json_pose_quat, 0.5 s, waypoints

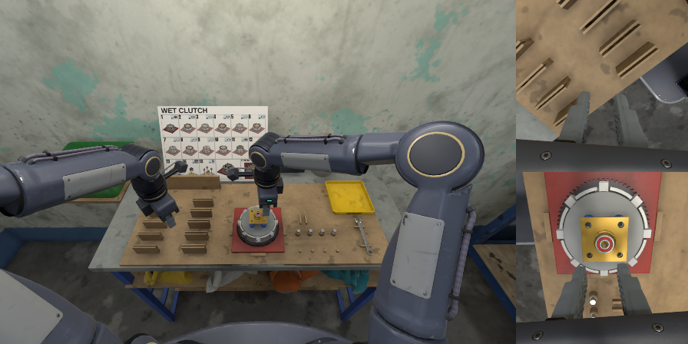R 462 -28 149, 1 0 -100, 100 7 1, 30. L 412 246 164, 0 0 -100, -71 -70 0, 24. Base. Camera 53 0 723, 70 -1 -72, -1 -100 0
{"right": {"position": [0.462, -0.028, 0.149], "rotation": [0.002, 0.681, 0.732, 0.003], "gripper": 0.030}, "left": {"position": [0.412, 0.246, 0.164], "rotation": [0.000, 0.922, -0.387, 0.000], "gripper": 0.024}, "base": [0.000, 0.000, 0.000]}

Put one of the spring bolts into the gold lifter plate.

{"right": {"position": [0.448, -0.138, 0.074], "rotation": [0.000, 0.519, 0.854, 0.002], "gripper": 0.020}, "left": {"position": [0.413, 0.245, 0.164], "rotation": [0.000, 0.922, -0.387, -0.001]}}
